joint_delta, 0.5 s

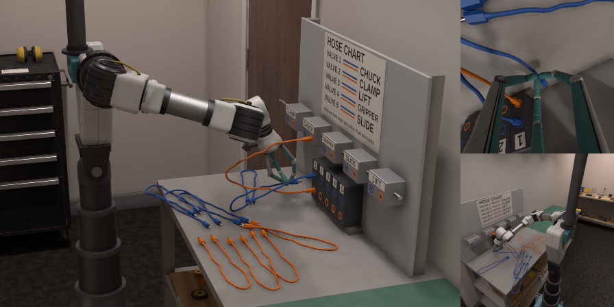R joints 75 20 -102 97 47 -71 57, 650 29 50, 42 2 -91, 77 53 37, 2, tips 0 -6 199, 9 5 197, -5 3 198. Torso joints 456. Base. Camera -233 -2191 1025, 28 90 -34, 96 -29 1

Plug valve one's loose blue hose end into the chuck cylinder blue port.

R578506567619585373543498t500504499i486492494m504497498 T501
